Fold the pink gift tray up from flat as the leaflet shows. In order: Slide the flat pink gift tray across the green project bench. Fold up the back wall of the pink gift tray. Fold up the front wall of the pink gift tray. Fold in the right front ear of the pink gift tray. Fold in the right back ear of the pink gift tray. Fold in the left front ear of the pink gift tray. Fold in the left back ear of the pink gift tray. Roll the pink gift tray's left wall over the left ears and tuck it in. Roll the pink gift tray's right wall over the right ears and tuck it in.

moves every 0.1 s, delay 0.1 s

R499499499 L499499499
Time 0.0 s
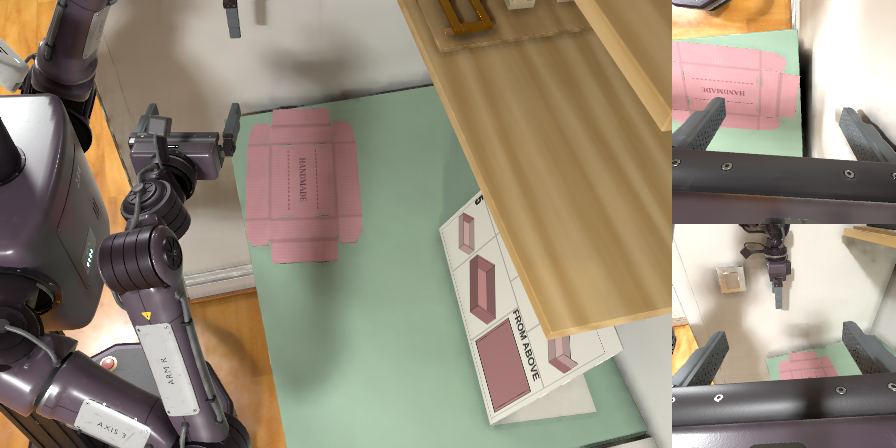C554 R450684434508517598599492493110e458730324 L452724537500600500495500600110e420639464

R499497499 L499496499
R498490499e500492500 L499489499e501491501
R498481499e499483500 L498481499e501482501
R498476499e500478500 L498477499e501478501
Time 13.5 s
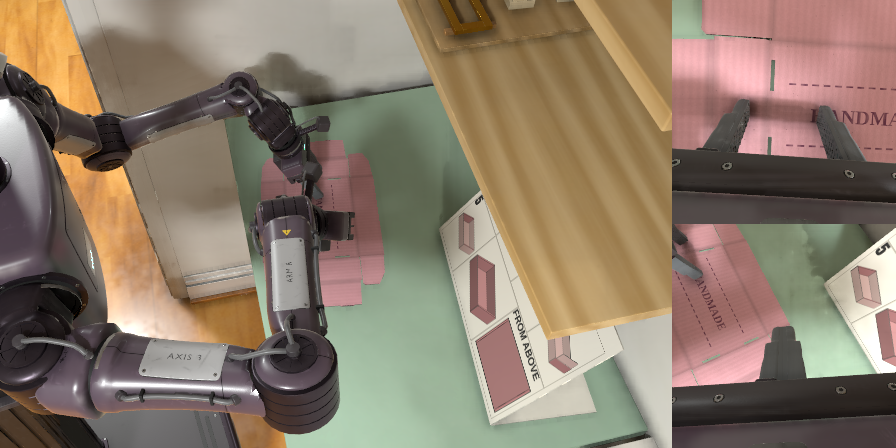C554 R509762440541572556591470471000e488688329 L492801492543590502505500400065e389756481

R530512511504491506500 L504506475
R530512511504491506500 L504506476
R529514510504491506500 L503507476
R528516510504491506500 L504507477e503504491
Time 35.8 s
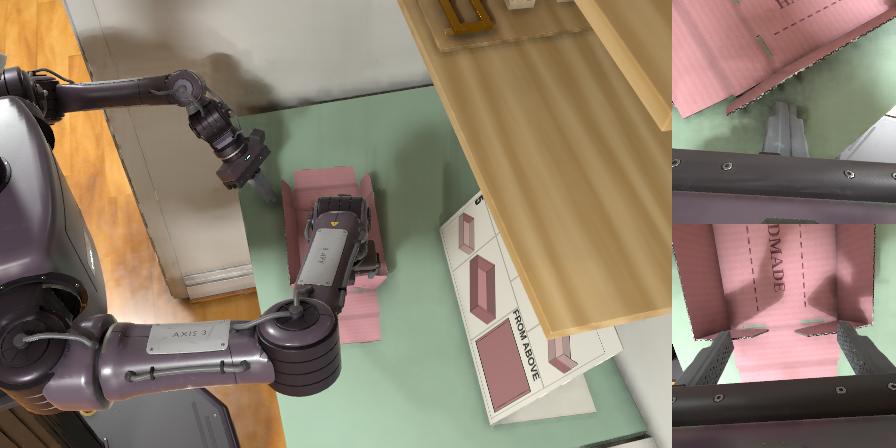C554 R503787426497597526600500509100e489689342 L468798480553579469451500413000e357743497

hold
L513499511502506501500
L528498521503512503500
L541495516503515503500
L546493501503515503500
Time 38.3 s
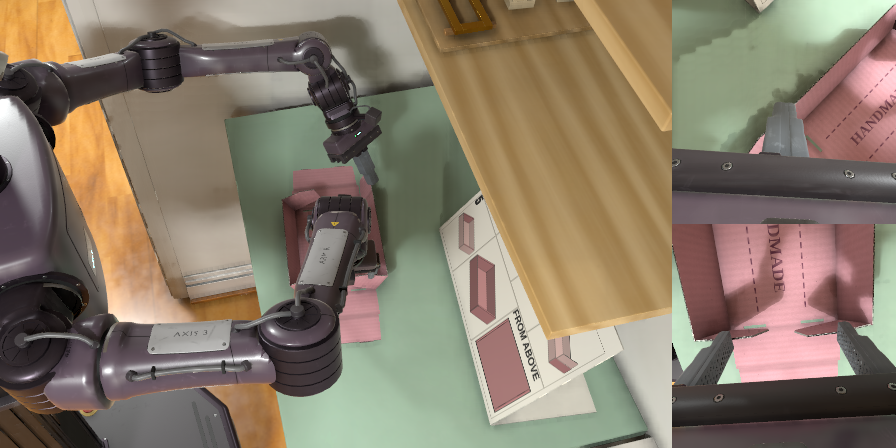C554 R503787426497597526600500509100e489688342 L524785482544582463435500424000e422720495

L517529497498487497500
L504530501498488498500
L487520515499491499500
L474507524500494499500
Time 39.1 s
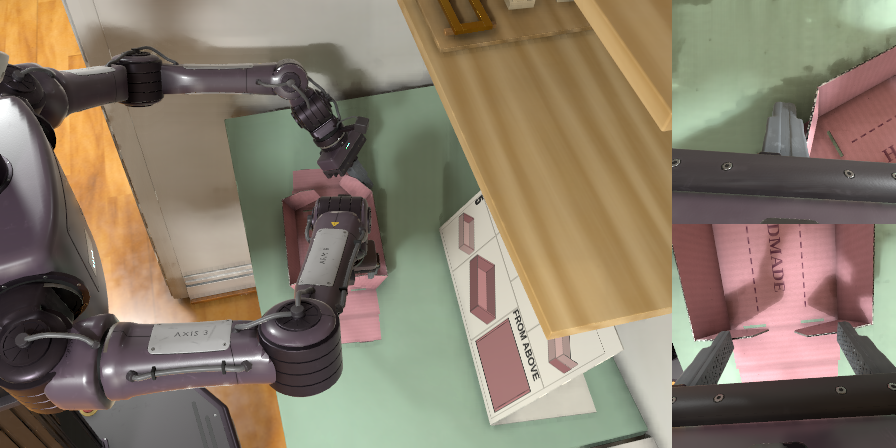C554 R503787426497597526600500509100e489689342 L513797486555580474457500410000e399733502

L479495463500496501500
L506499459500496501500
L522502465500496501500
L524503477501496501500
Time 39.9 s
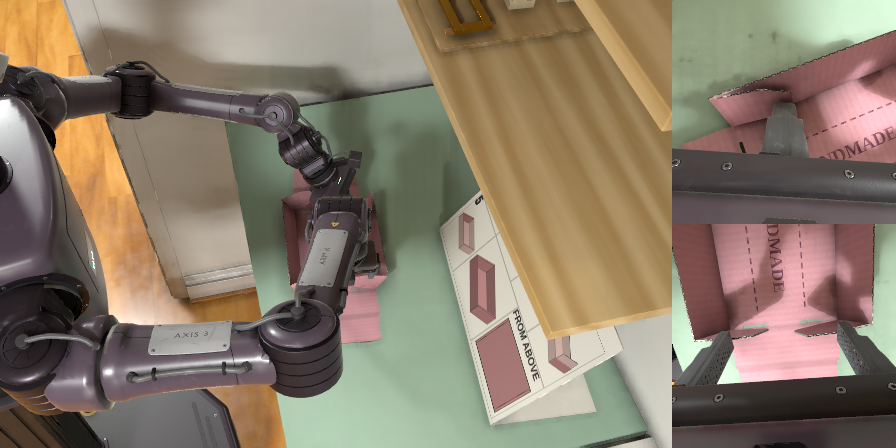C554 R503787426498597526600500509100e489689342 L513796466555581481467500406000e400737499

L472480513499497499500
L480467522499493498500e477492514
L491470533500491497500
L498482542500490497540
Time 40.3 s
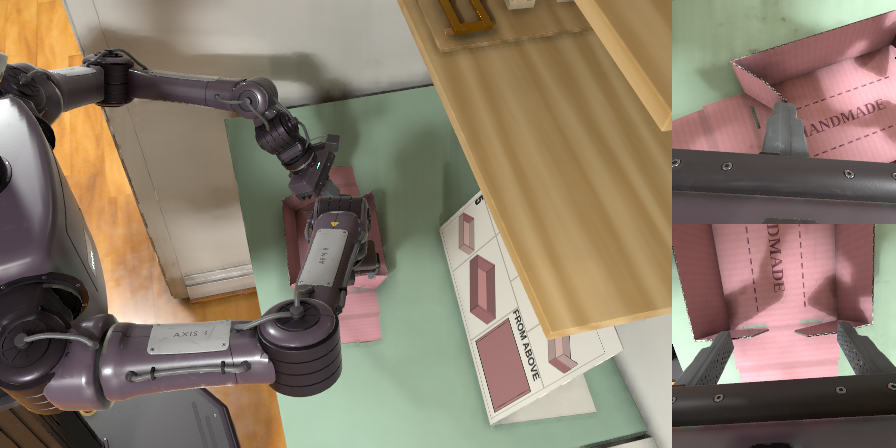C554 R503787426497597526600500509100e489689342 L503786473558580484473500404000e389733505

L501494549499490498540
L501502552499491498540
L501509550500491497540
L500514548500491497540
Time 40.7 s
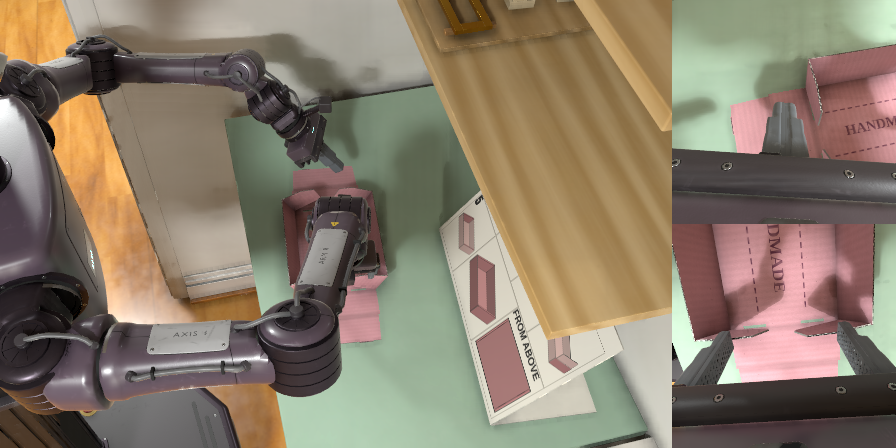C554 R503787426497597526600500509100e489689342 L503784495563577492488500401005e384730508

L499515544500490497534
L500513540500490497500
L500511533500491497500
L499509526500491498500
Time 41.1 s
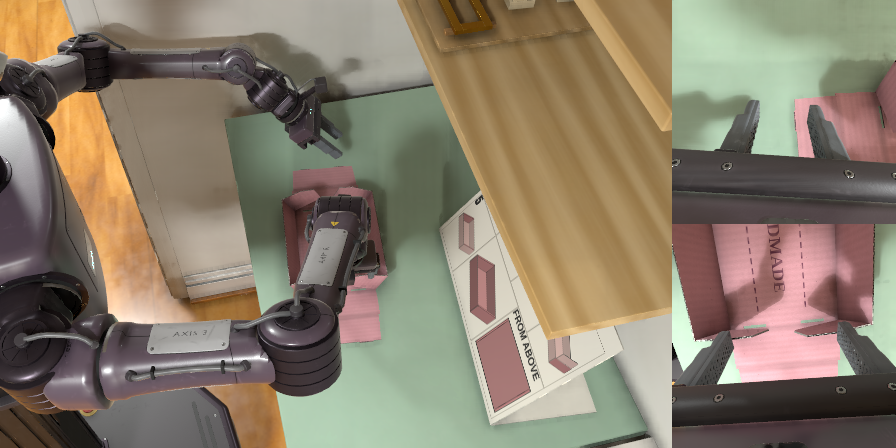C554 R503787426497597526600500509100e489689342 L503791514567574501502500400046e381730508

L499505515500493499500
L500501505501497499500
hold
hold
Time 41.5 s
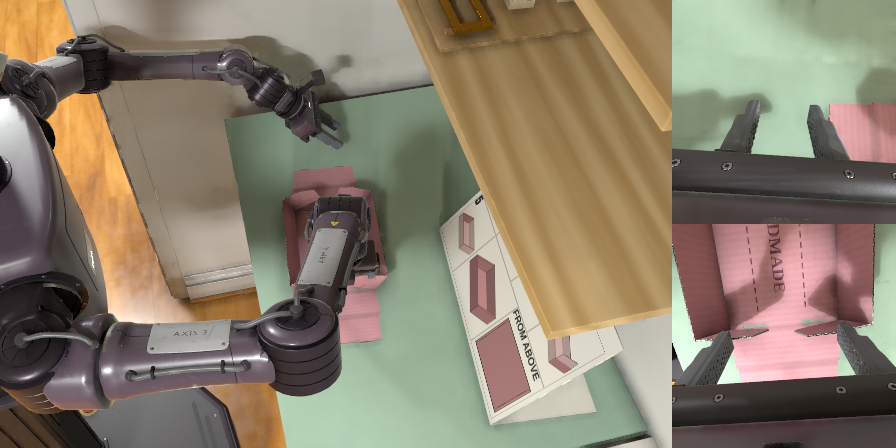C554 R503787426497597526600500509100e489689342 L503793520568573507510500400046e381731508

L500510493500499500500
L499519487
L499519486
L500512489
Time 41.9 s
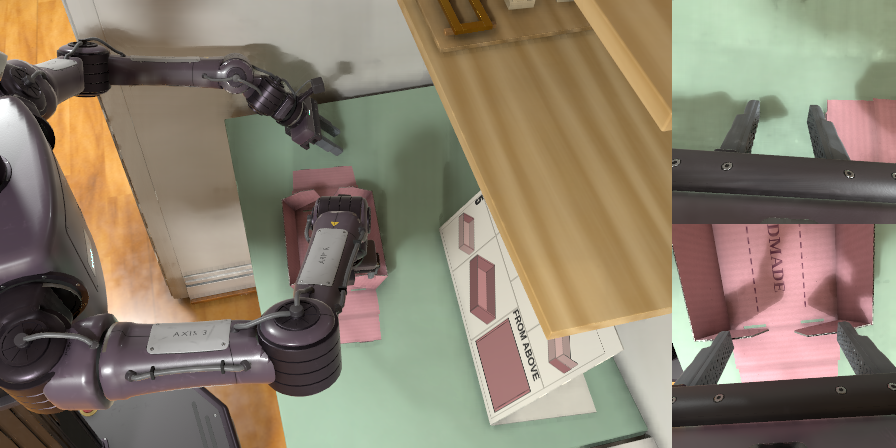C554 R503787426497597526600500509100e489689342 L502798517568573507511500401046e381733507

L500507490
L501501491
L500496494
L500490494
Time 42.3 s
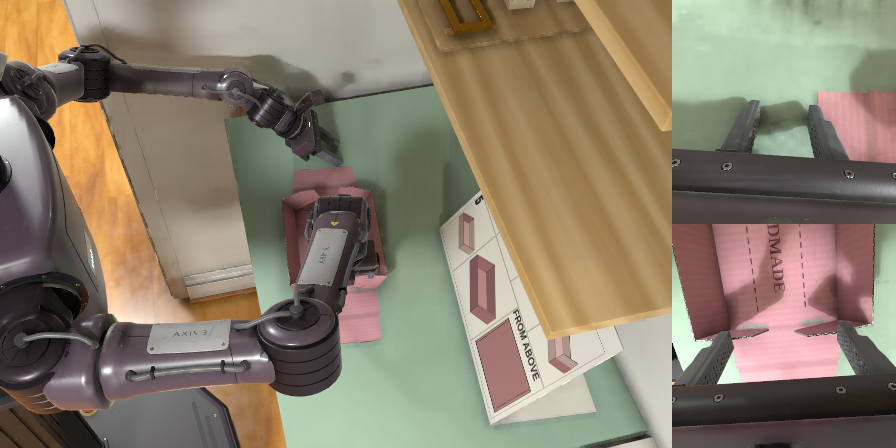C554 R503787426497597526600500510100e489688342 L502800514568573508511501401045e380734506

L501485493
L501483491
L501483490
L501485489
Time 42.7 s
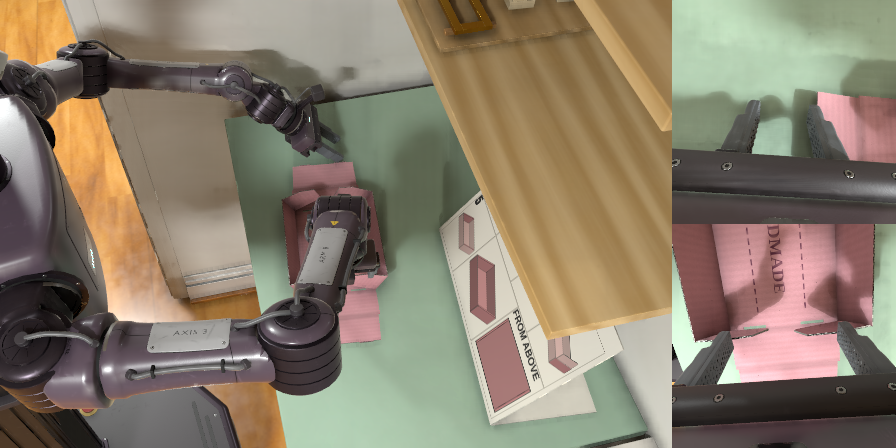C554 R503787426498597526600500510100e489689342 L503794513568573508511501401045e380732507

L501488489
L501490489
L501493491
L500498497
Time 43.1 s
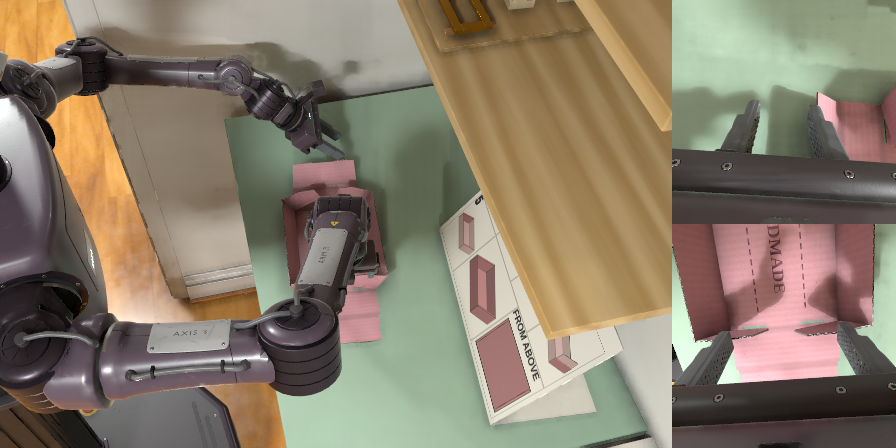C554 R503787426497597526600500509100e489689342 L503789509568573508511500401045e380732508

L499504509
L498510520
L498517517
L499522509
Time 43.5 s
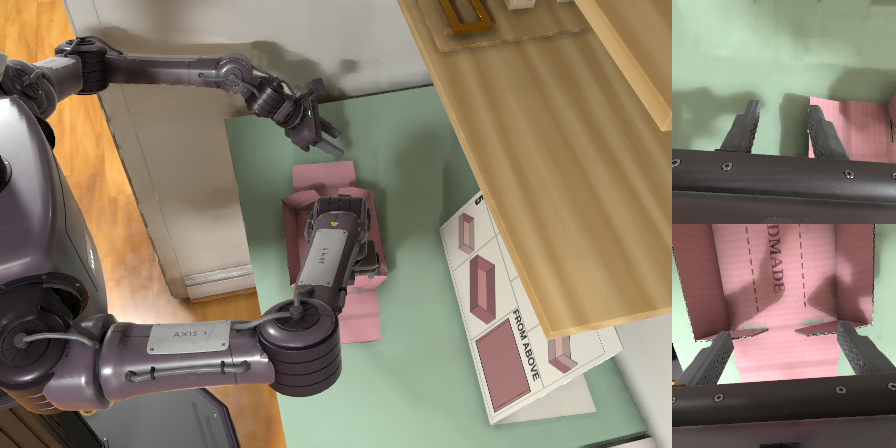C554 R503787426497597526600500509100e489689342 L503792515568573507511500401046e380732508

L500520501
L500512498
L500505494
L500499492e501506496
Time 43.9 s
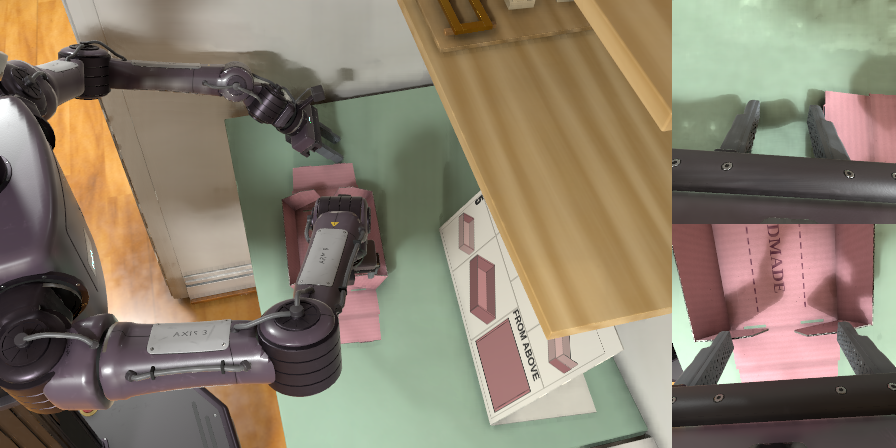C554 R503787426497597526600500509100e489689342 L502800515568573507511500401046e381734506

L500490493e501502499
L501482493
L501477489
L502476484
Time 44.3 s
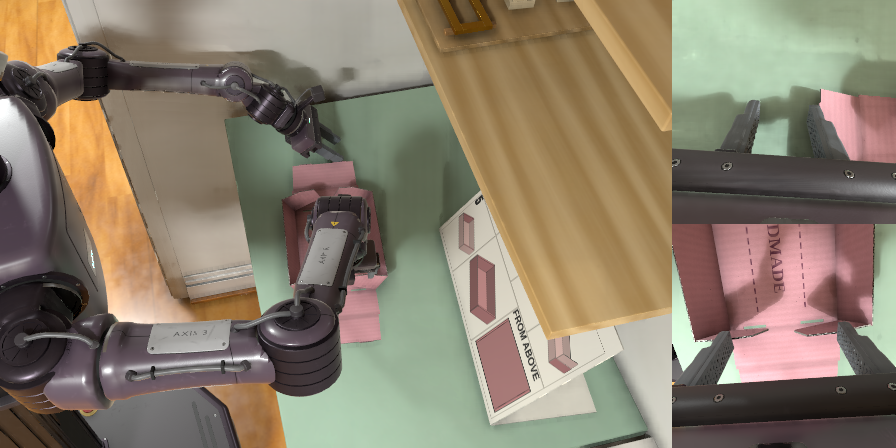C554 R503787426498597526600500509100e489689342 L503794513568573508511500401046e380733507

L503477480
L503478478
L503480476
L503484474498500500500
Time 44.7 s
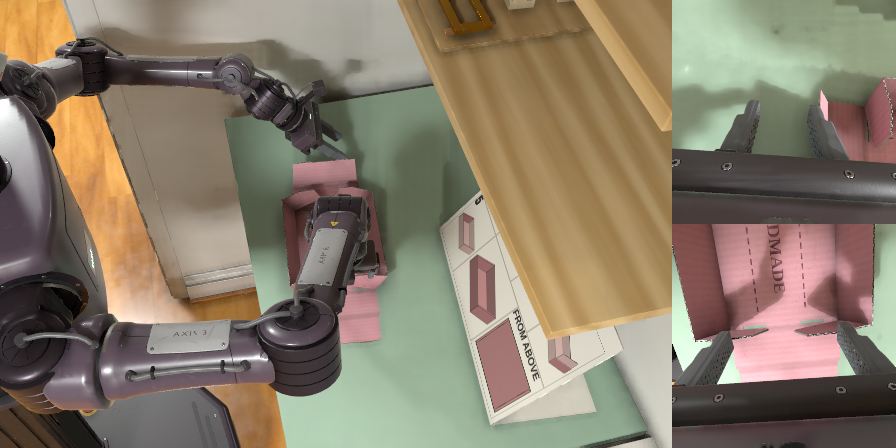C554 R503787426497597526600500509100e489689342 L504785504568573507511500401046e381732508

L503490474492500499500
L502496474485500498500
L502501474481500498500
R497512496498500500460 L503504475481500499500
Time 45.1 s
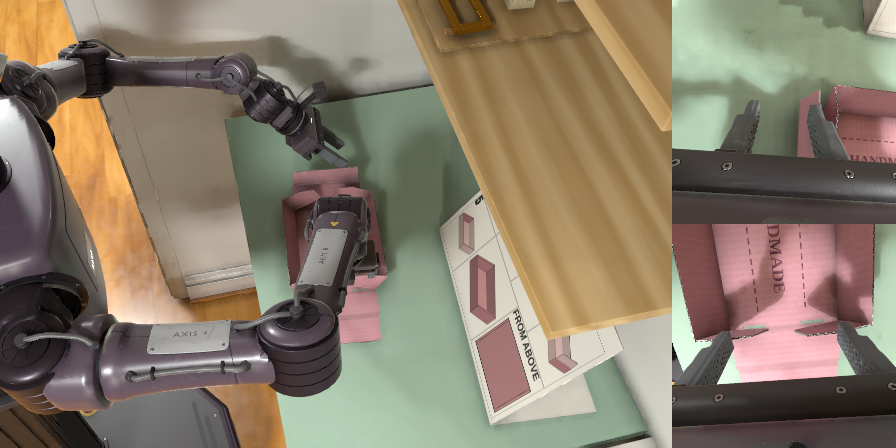C554 R503787426498597526600500509100e489689342 L505781493569572496511484402046e382734506

R497513496 L503506477481500498500
R497515496 L503506480482500498500
R497517496 L502505488489500499500
R497519496
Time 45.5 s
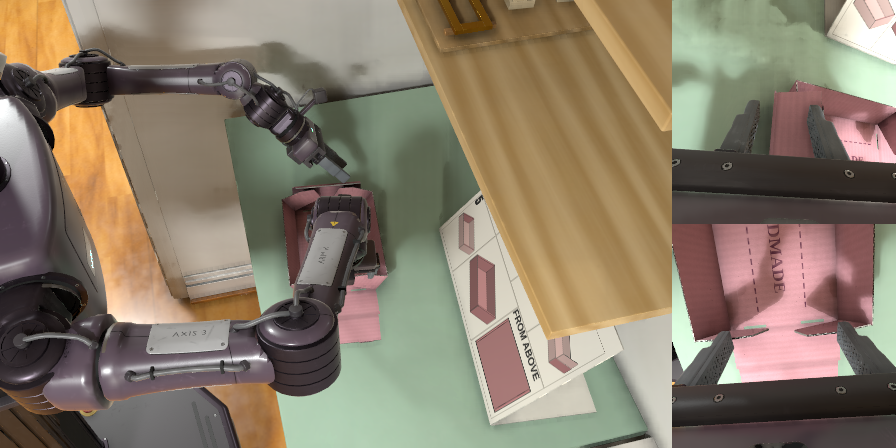C554 R503788426497597526600501509084e489689342 L506783484571567477510458410046e381737504

R497517496499499499500
R497513497
hold
R497513496
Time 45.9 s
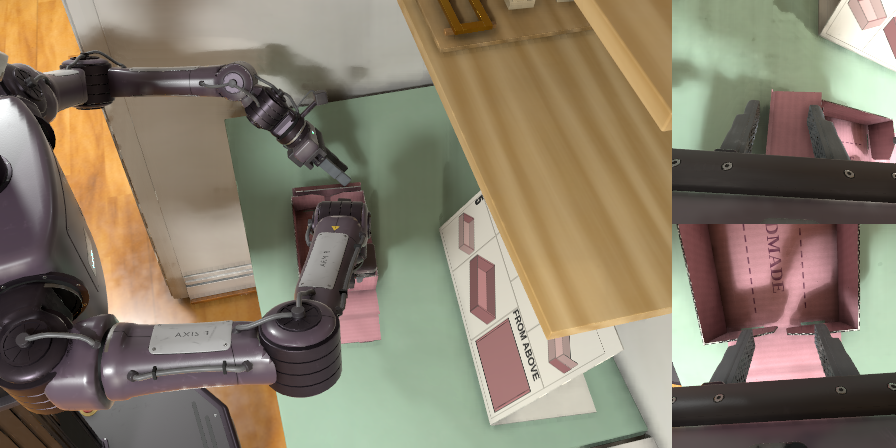C554 R503790426498597526600500509057e489690343 L506783484571566476510457410046e381737504

hold
hold
hold
L500508497500500500494
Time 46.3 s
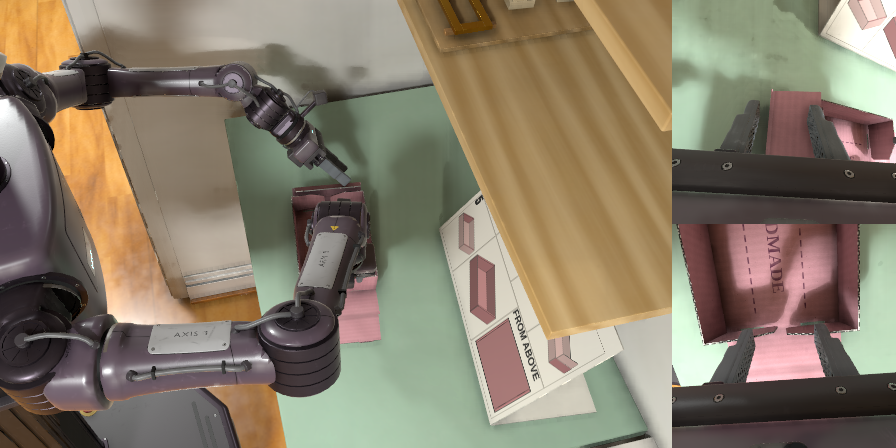C554 R503790426498597526600499509057e489690343 L506784484571566476510457410046e381738504

L500515494
L500513489
L501505485501500500505
L501503483
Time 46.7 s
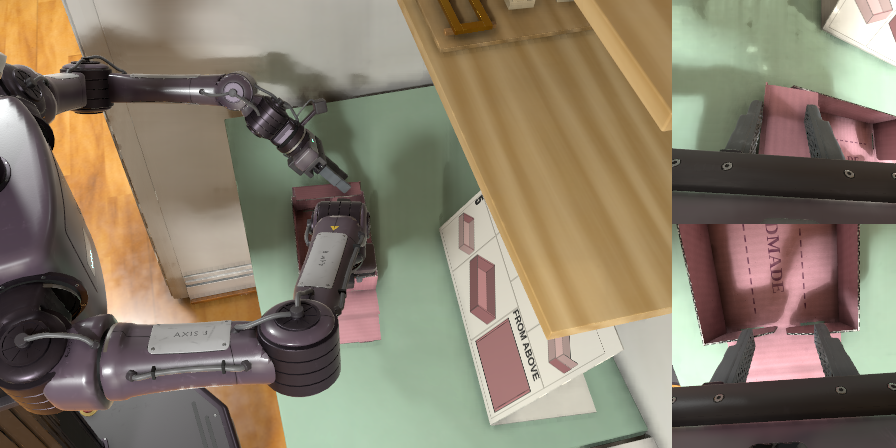C554 R503790426498597526600499509057e489690343 L506787481572565477510458410040e381739502

L501506484501501502500e505507493
L501510487507501503500
L500513490514501503500
L500517494518501504500
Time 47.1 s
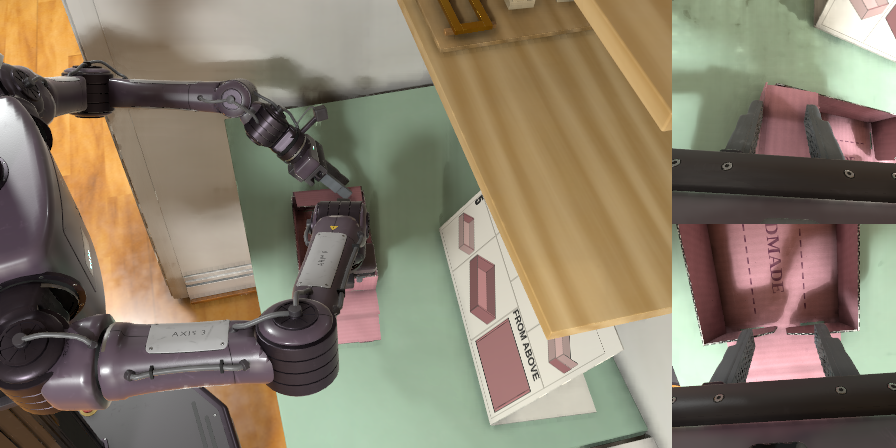C554 R503790426499597526600499509057e489690343 L507786477572568486511469406040e383740501

L500519496519501505500
L500522498518500505500
L500525500516500504500
L499528502509501504500
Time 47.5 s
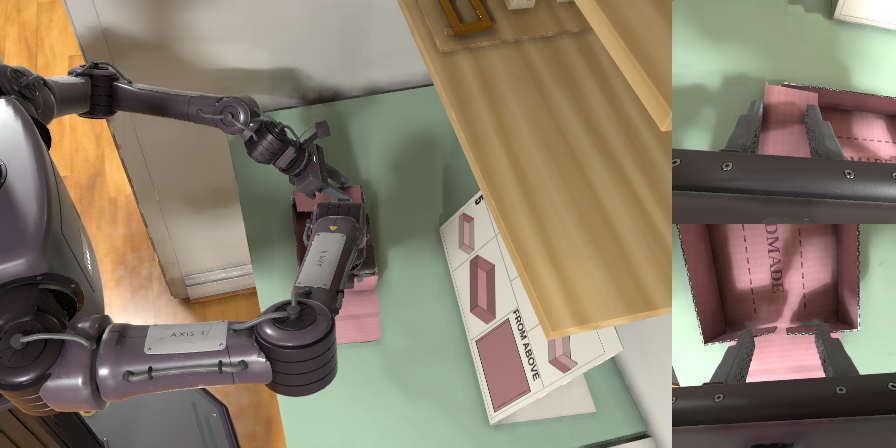C554 R503790426499596526600499509057e489691343 L507788477570571507512497401041e386740501

L499530505
L498532506
L498533505499501505460
L499533505
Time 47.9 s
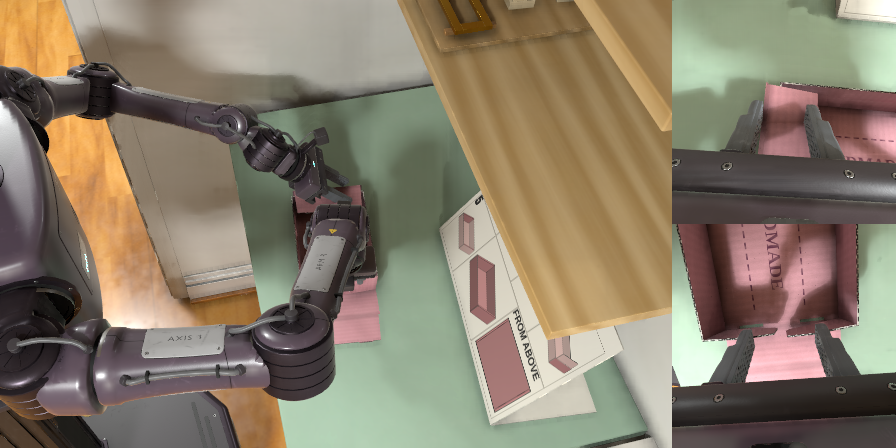C554 R503790425499596526600499509058e489691343 L507788477571570509512501401040e385740501

hold
hold
hold
hold
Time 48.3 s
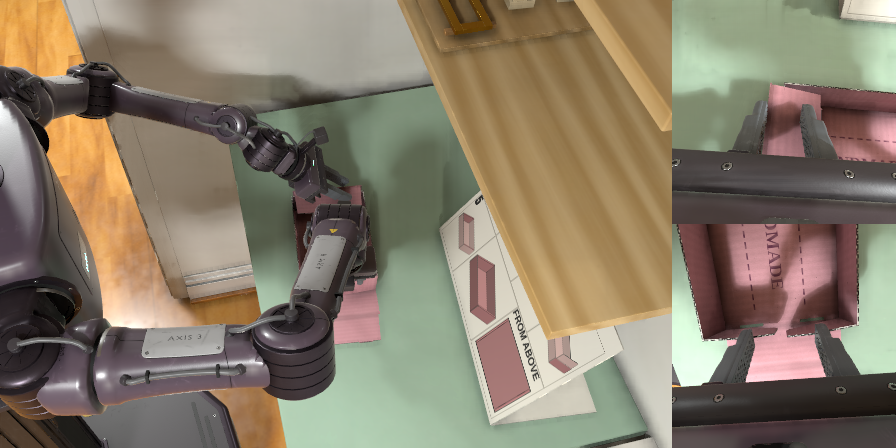C554 R503790425498597526600499509058e489691343 L506788479571569510513501401020e385740501

L499533498498502506500
L499534498
hold
hold
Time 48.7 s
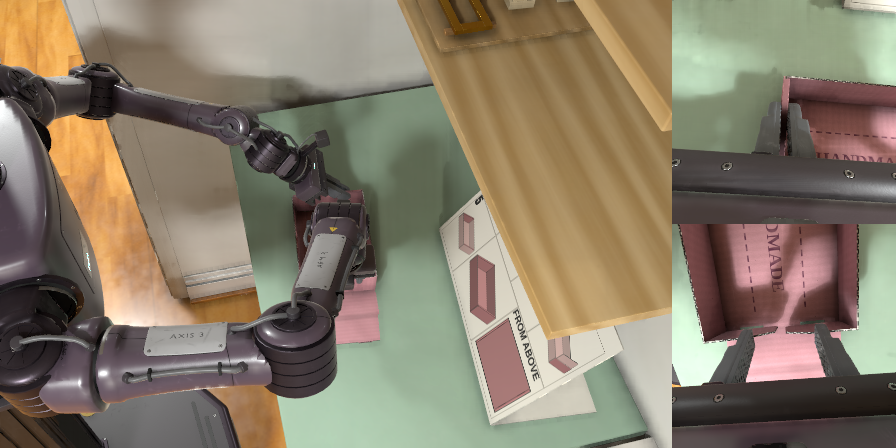C554 R503790426498597526600499509057e489691343 L507792478570571508511500401006e385740501

hold
hold
L499513501500500503514
L499510501500500503507
hold
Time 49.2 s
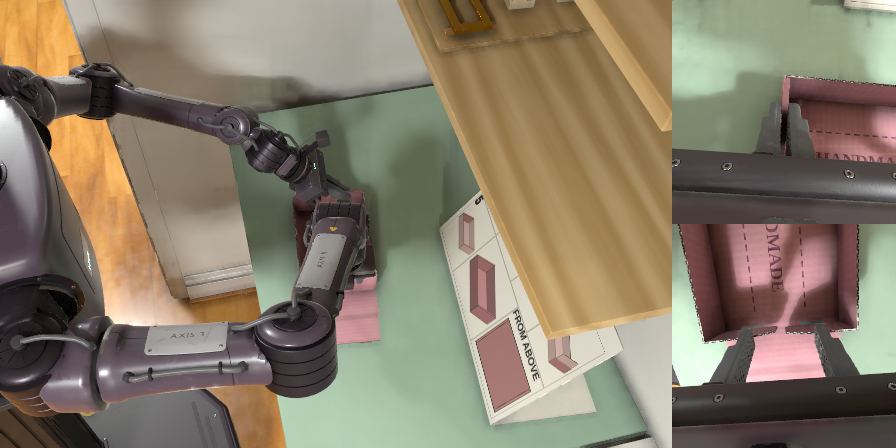C554 R503790426498597526600499509057e489691343 L507792478570571507511500401006e385740501

L499512500
L499513500
L500512502
L501503501
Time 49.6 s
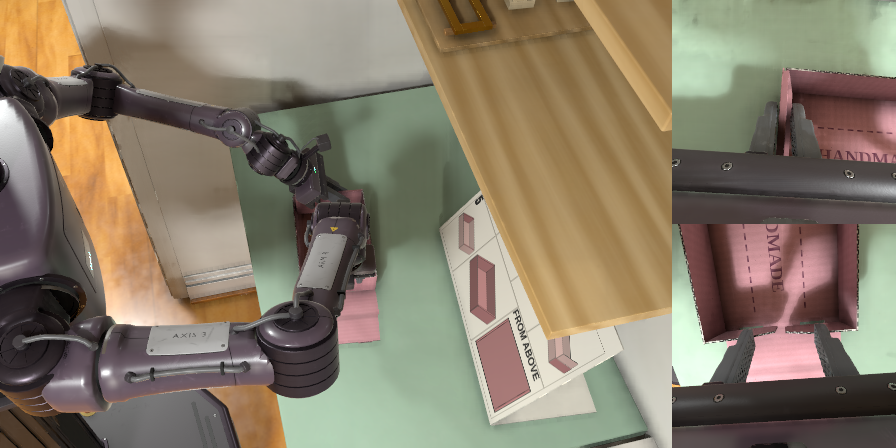C554 R503790426498597526600499510057e489690343 L506795478568573507511500401013e386741500

L499502500
hold
hold
L500500500500500501487
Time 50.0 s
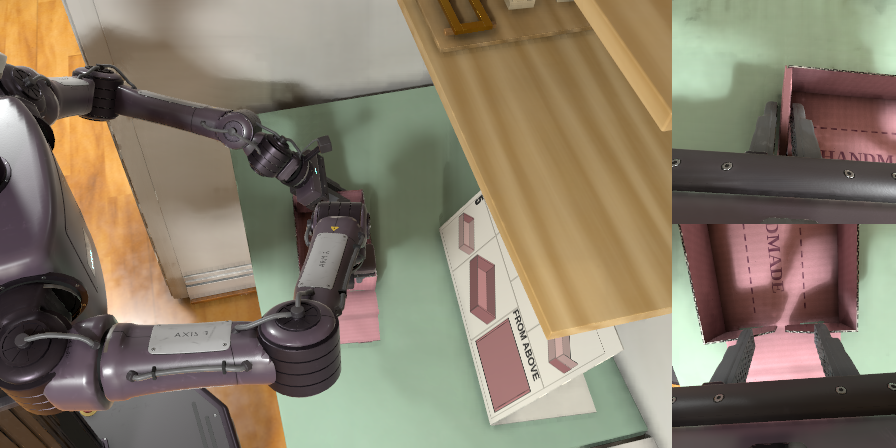C554 R503790426498597526600499510057e489690343 L506796479568573507511500401013e385741500

hold
hold
hold
hold
